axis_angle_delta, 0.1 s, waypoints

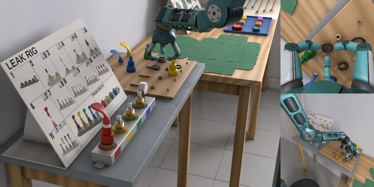R 361 -387 17, 5 -30 -95, -8 95 -30, 40, tips 0 -28 137, 25 14 136, -24 14 136. Base. Camera 262 1167 605, 11 -90 -43, -99 -12 0

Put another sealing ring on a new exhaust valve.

position: 0.0 -0.2 -0.5; rotation: -0.82 -0.56 -0.08 0.1; gripper: 3.9; thumb: 0.0 -0.1 0.0; index: 0.0 0.0 0.0; middle: -0.1 0.0 0.0
base: 0.1 0.0 0.0
